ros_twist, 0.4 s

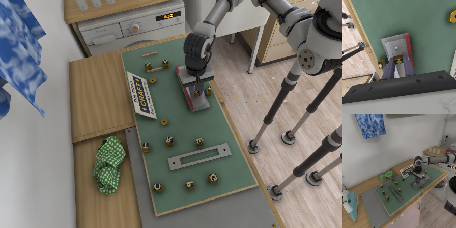R 583 -121 924, -1 0 -100, 100 1 -1, 22. Base. Camera 760 387 1624, -7 -53 -84, -96 26 -8

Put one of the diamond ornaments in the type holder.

twist: {linear: {x: -0.001, y: 0.004, z: -0.002}, angular: {x: 0.00, y: 0.00, z: 0.00}}
gripper: {position: 0.018}
cmd_vel: {linear: {x: 0.000, y: 0.000}, angular: {z: 0.000}}
